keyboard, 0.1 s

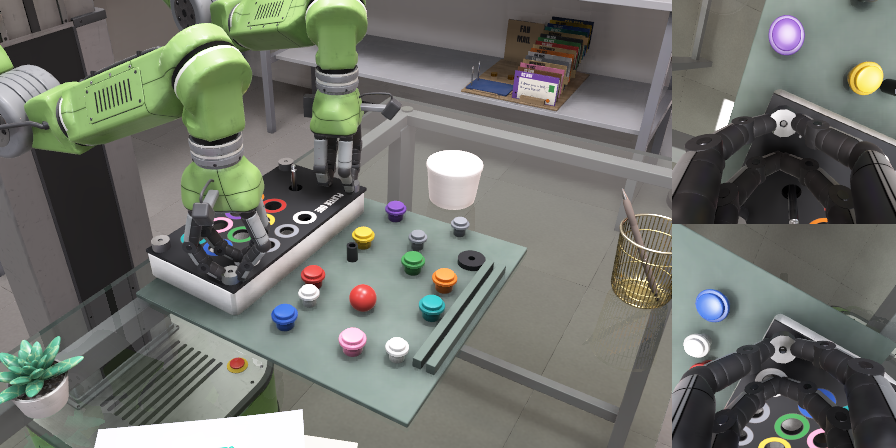R -141 484 653, 0 100 0, -100 0 7, 10, tips 19 -13 146, 18 12 145, -18 0 143, -18 -7 146. L -7 484 857, -1 100 -1, -22 -1 -98, 10, tips 20 12 146, 18 -14 146, -18 -5 146, -18 2 143. Base. Camera 551, -1 55 84, 100 2 0

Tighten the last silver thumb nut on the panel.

R> d1 r1 e3 x10 L> x10 thumb 0 9 6 index 0 -10 9 middle 0 -11 10 ring 0 11 9
